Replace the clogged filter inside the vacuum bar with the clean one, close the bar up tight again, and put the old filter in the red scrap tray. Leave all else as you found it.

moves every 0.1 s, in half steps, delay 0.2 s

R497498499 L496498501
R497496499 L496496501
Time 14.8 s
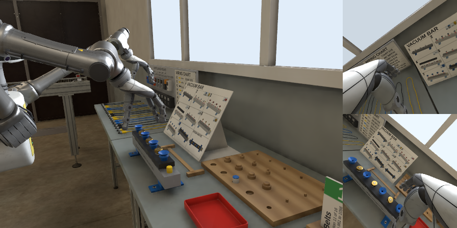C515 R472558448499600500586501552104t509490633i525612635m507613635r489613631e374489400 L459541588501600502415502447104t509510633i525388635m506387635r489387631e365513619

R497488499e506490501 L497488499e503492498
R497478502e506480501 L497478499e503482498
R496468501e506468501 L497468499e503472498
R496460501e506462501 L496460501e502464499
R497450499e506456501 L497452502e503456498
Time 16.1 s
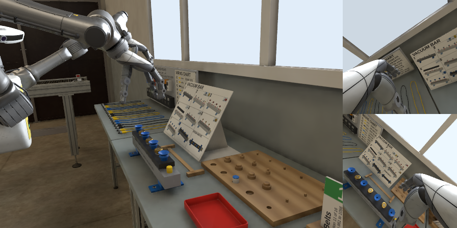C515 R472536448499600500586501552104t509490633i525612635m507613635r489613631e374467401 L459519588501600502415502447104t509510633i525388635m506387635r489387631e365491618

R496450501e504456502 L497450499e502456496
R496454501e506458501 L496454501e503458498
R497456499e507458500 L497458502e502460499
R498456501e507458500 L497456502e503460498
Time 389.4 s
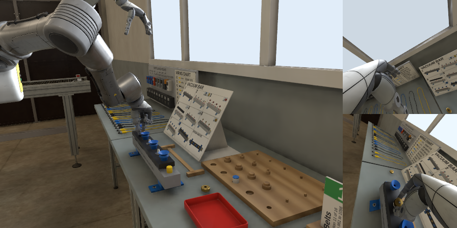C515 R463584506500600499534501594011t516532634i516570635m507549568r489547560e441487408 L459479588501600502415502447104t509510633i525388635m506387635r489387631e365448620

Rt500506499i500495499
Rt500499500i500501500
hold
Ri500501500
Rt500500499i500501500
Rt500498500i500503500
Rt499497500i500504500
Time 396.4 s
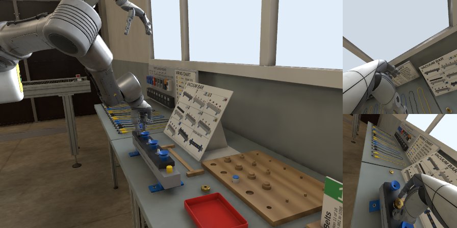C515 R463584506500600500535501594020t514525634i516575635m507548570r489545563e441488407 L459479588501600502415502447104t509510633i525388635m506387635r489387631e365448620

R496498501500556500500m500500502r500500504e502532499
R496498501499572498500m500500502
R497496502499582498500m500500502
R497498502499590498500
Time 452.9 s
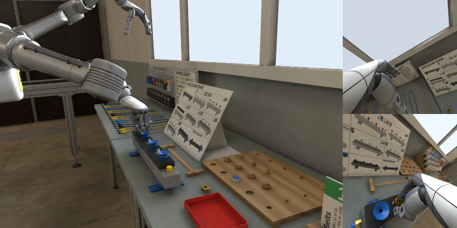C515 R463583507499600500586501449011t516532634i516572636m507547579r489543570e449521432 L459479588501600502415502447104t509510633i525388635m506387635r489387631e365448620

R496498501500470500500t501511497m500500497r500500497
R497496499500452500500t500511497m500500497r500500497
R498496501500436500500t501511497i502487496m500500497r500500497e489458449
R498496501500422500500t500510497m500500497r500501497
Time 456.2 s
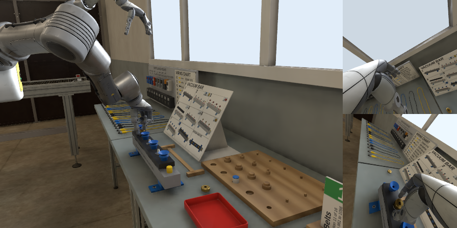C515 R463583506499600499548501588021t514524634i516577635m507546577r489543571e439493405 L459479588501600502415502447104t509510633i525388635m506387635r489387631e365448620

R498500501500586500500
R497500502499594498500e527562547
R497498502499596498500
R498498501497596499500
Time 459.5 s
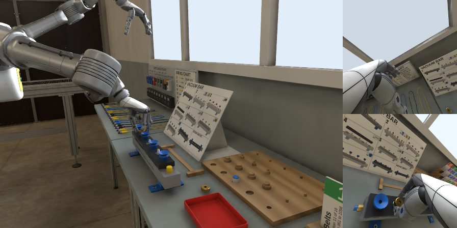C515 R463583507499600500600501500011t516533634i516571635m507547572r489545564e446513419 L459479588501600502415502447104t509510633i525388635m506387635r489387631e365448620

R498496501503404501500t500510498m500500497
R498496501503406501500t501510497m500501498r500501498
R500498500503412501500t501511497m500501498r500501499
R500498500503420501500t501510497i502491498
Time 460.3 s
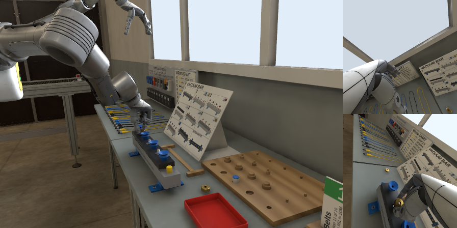C515 R463583506500600499541501591012t515531634i516570635m507548567r489546560e440491405 L459479588501600502415502447104t509510633i525388635m506387635r489387631e365448620

R498498501500496500500t501511497
Rt501512497
Rt501511497
Rt500505499i500496499
Rt500499500i500499500
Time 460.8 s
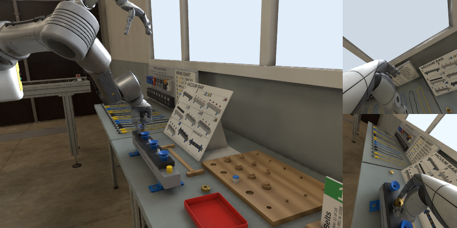C515 R463583506499600499535501594013t515531634i516570635m507548567r489546560e440490406 L459479588501600502415502447104t509510633i525388635m506387635r489387631e365448620

Ri500501500
hold
Rt500500499i500501500
Rt500499500i500502500
Rt499497500i500504500
Rt499497500i500503500
Ri500502500m500499503r500499502
Rt500498500i500501500m500499506r500499506
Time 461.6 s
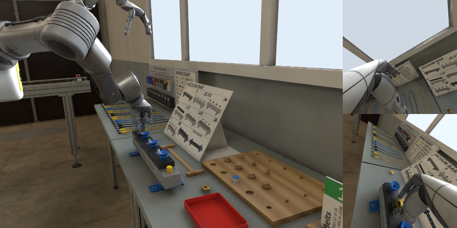C515 R463583506500600499535501594018t515527634i516575635m507548567r489546560e440490406 L459479588501600502415502447104t509510633i525388635m506387635r489387631e365448620

R497498499500508500500i500501500m500499506r500498508
R498498501500522500500i500501500m499500507r500498507
R496498501500538500500i500501500m499500506r500499505e499524498
R496498501500556500500m500500505
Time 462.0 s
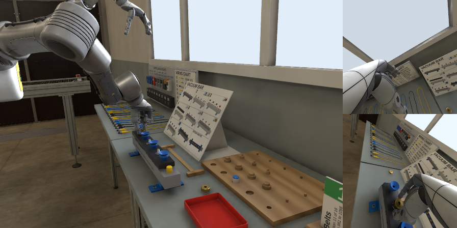C515 R463583506499600499541501591020t514525634i516576635m507547574r489544568e440491405 L459479588501600502415502447104t509510633i525388635m506387635r489387631e365447620

R497498502500570500500r500500502
R498498501499582498500m500500502
R497498502499590498500
R497498502499594498500e529564556
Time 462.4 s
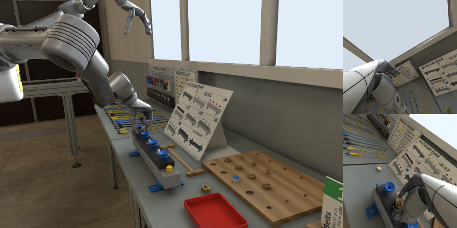C515 R463583507498600500578501563021t514525634i516577635m507547579r489544571e440499407 L459479588501600502415502447104t509510633i525388635m506387635r489387631e365448620

R497500502499596498500
R496500501497594499500
R496500501497588499500e530558582
R496498501496578498500
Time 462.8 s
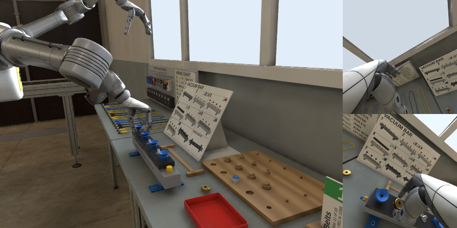C515 R463583507498600502600502501020t514525634i516577635m507547580r489544571e445512418 L459479588501600502415502447104t509510633i525388635m506387635r489387631e365447620

R496498501494564499500
R496498501496550501500
R497498499496532501500
R497498499497516499500
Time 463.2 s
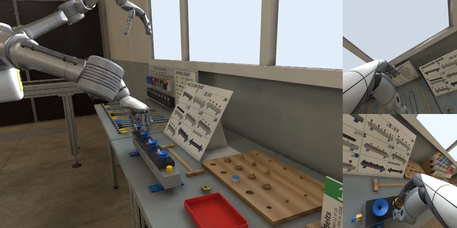C515 R463583507499600502589501455020t514525634i516577635m507547580r489544571e448521430 L459479588501600502415502447104t509510633i525388635m506387635r489387631e365448620

R498498501
hold
hold
Rt500502500i500498500
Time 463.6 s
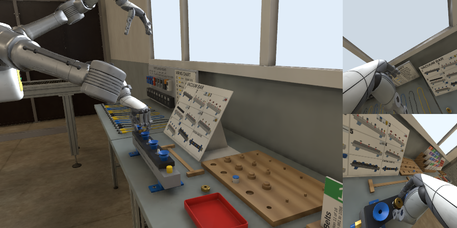C515 R464583507500600501586501449020t514525634i516577635m507547580r489544571e449522432 L459479588501600502415502447104t509510633i525388635m506387635r489387631e365448620

Rt501504500i500496500
hold
Ri500496500
Rt500502500i499496500
Rt500502500i499499500
Rt501503501i500501500
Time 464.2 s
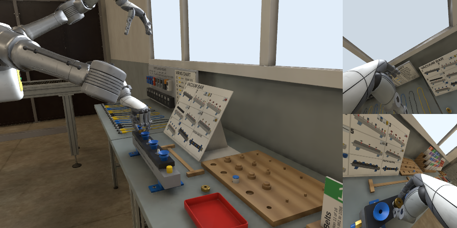C515 R464583507500600501586501449014t515530634i516573636m507547580r489544571e449522432 L459479588501600502415502447104t509510633i525388635m506387635r489387631e365448620

hold
Rt500503500
Rt500502499i500497499
Rt500506498i500493498m500500499r500500499
Rt501510497i501489497m500500496r500500497
R497498499500492500500t500509498i501491498
R496498501500478500500t500509498m500500497r500500497e501482487
R497498499500460500500t500509498m500500497r500500497
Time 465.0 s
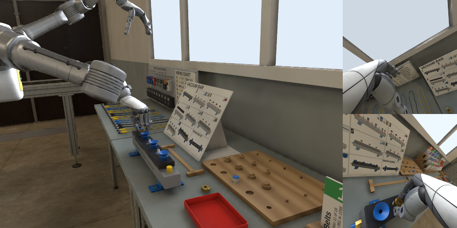C515 R464583507500600501586501450011t516532634i516572635m507547578r489544569e449522431 L459479588501600502415502447104t509510633i525388635m506387635r489387631e365448620

R497498499500444500500t500509498i501490498m500500497r500500497
R497498499500430500500t500510497m500500497r500500497
R499498498502418499500t500510497m500500497r500501497e479448432
R499498498503410501500t500510497i502490498m500500497r500501497
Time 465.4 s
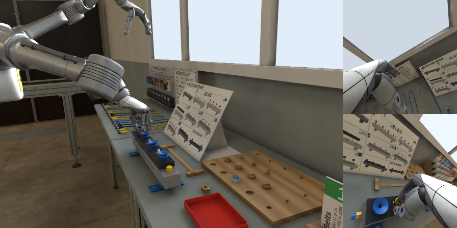C515 R463583507499600500598501479010t516533634i516572635m507547574r489544566e447515423 L459479588501600502415502447104t509510633i525388635m506387635r489387631e365448620

R499498498503404501500t501510497m500500497r500501497
R499498498503404501500t500511497m500500497
R500498500503406501500t500511497m500501498r500501498e475436454
R500498500503412501500t500511497i501492498m500501498
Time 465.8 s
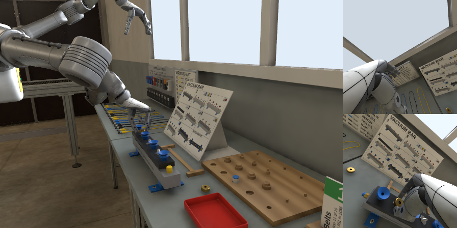C515 R463583507499600499591501541011t516532634i517571635m507547570r489545562e442503409 L459479588501600502415502447104t509510633i525388635m506387635r489387631e365448620

R498496501503420501500t500510498m500501499r500502499
R498496501503434501500t500511497
R498498501501450502500t500511497
R500498500501468502500t500512497
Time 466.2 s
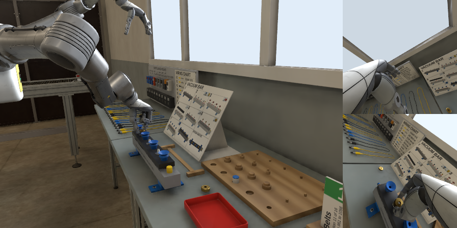C515 R463583506500600499552501585012t515531634i516570635m507548568r489546560e439493405 L459479588501600502415502447104t509510633i525388635m506387635r489387631e365448620

Rt500511497
R498496501502496499500t500511497
Rt500511497
R499498503500500500500t500512497
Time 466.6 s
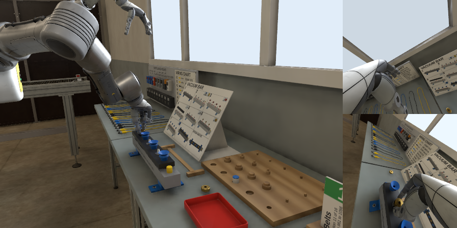C515 R463583506499600499535501594011t515532634i517570635m507548568r489547560e440489406 L459479588501600502415502447104t509510633i525388635m506387635r489387631e365448620

Rt500512497
Rt500511497
Rt500511497
Rt500505499i500496499
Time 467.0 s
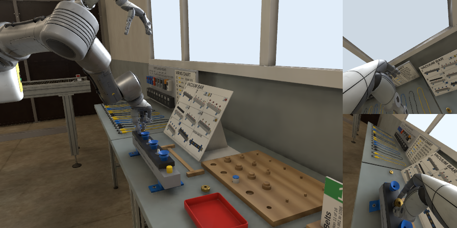C515 R463583506499600499535501594012t515531634i517570635m507548568r489547560e440489406 L459479588501600502415502447104t509510633i525388635m506387635r489387631e365448620

Rt500501500i500501500
Rt500499500
R498498501
Ri500501500
Rt500500499i500502500
Rt500497500i500504500
Ri500502500
Ri500501500
Rt500498500i500501500m500499505r500498505
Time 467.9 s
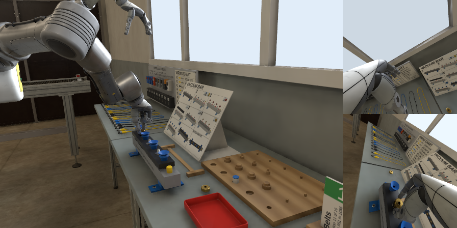C515 R463583506499600499535501594017t515528634i517574635m507548568r489547560e440489406 L459479588501600502415502447104t509510633i525388635m506387635r489387631e365448620

R496498501500508500500i500502500m500498508r500497507
R496498501500520500500m500498508r500497507
R496498501500538500500t500499500m500500507r500499506
R497498499500556500500
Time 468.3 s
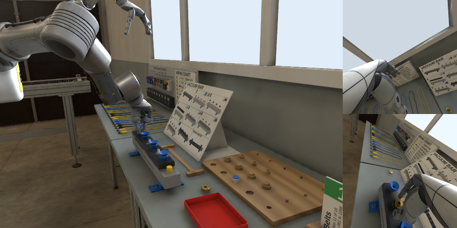C515 R463583506499600499541501591020t514525634i517576635m507546575r489544567e439491405 L459479588501600502415502447104t509510633i525388635m506387635r489387631e365448620

R497500502499570498500m500500502r500500503e506546508
R497500502499582498500m500500502
R498498504499590498500
R498498501499596498500e529564556
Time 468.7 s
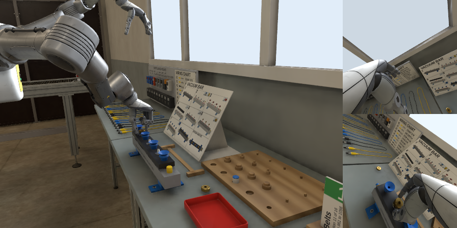C515 R463583506499600500577501563020t514525634i517577635m507546579r489544571e440499406 L459478588501600502415502447104t509510633i525388635m506387635r489387631e365447620

R497498502499596498500
R497498502499594498500e534562581
R497498502496588498500
R497496502496578498500
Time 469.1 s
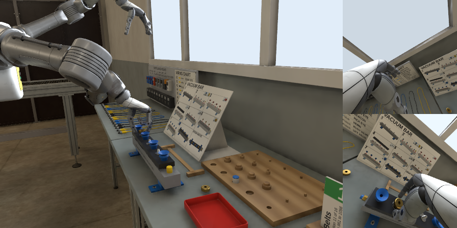C515 R463583507498600502600502501021t514525634i517577635m507546580r489544571e445512418 L459479588501600502415502447104t509510633i525388635m506387635r489387631e365447620

R496496501497564499500
R496498501497550499500e511528551
R496498501496532501500
R497496502497516499500
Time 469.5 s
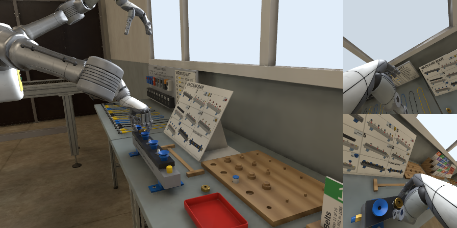C515 R463583507499600502590501455021t514525634i517577635m507546580r489544571e448521429 L459479588501600502415502447104t509510633i525388635m506387635r489387631e365447620

hold
hold
hold
hold
Rt500501500
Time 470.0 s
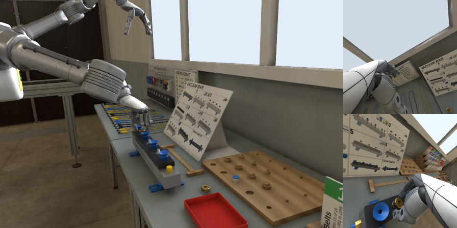C515 R463582507500600501586501449020t514525634i517577635m507546580r489544571e449521432 L459479588501600502415502447104t509510633i525388635m506387635r489387631e365447620

Rt501504500i500497500
hold
Rt501504500i500497500
Rt501503500i500497500
Rt500503500i499497500
Rt500503500i499496500
Rt501503500i500501500
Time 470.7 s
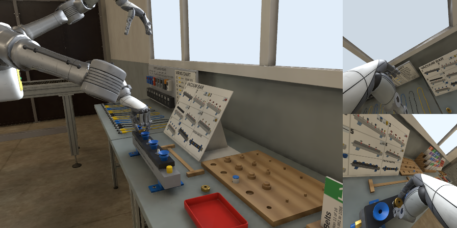C515 R463582507500600501586501449013t515531634i516573635m507546580r489544571e449521432 L459479588501600502415502447104t509510633i525388635m506387635r489387631e365447620

R496498501500496500500t500501500i501498500
R496498501500486500500t500505499i501494499m500501498r500500499
R497500499500472500500t500508497i501488497m500500496r500500497
R497500499500452500500t500506498i501492498
R498498501500436500500t500504499i501494499m500500497r500500497
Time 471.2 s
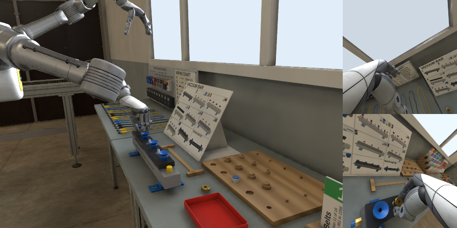C515 R463583507499600501591501458011t516532634i516572635m507547578r489544570e448520429 L459479588501600502415502447104t509510633i525388635m506387635r489387631e365447620

R497498499500422500500t500506499i501494499m500500497r500500497e484450438
R497498499502414499500t500507498i501492498m500500497r500500497
R497498499503408501500t500509498i501492498m500500497r500500497
R497498499503404501500t500510498i501491498m500500497r500501497
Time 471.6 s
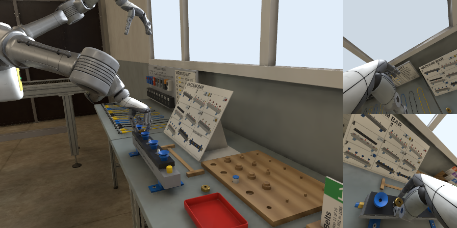C515 R463583507499600499600501508011t516532634i516571635m507547574r489544566e445511418 L459479588501600502415502447104t509510633i525388635m506387635r489387631e365448620

R497498499503404501500t500510498m500500497r500501497e474434448
R498498501503406501500t500510498m500500497r500501497
R500496500503416501500t500509497m500500497r500501498
R500496500503426501500t500510497m500501498
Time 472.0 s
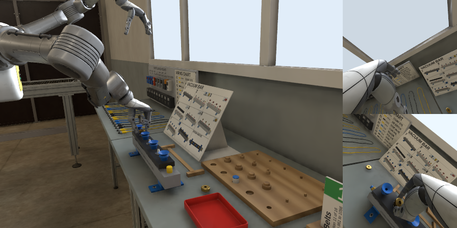C515 R463583507500600498573501568011t516532634i516571635m507547571r489545562e440498407 L459479588501600502415502447104t509510633i525388635m506387635r489387631e365448620

R500496500503442501500t500510497r500502499
R499494503503458501500t500510498m500501499
R499494503501478502500t500510498
Rt500511497
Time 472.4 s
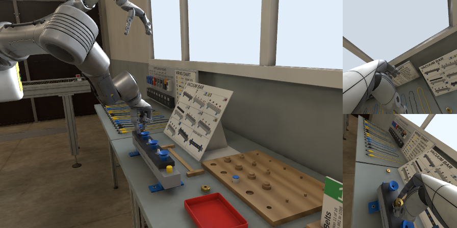C515 R463583506500600499538501592011t515532634i516570635m507548568r489547560e440490406 L459479588501600502415502447104t509510633i525388635m506387635r489387631e365448620

R499496503500498500500t500511497
Rt500511497
Rt500511497
Rt500508498i501494498
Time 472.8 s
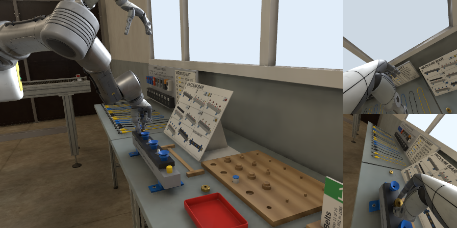C515 R463583506500600499535501594012t515531634i516570635m507548568r489547560e440489406 L459479588501600502415502447104t509510633i525388635m506387635r489387631e365448620

Rt500503499i500498499
Rt500499500i500501500
hold
Ri500501500
Rt500500499i500501500
Rt500498500i500503500
Rt499496500i500504500
hold
Rm500499502r500499502
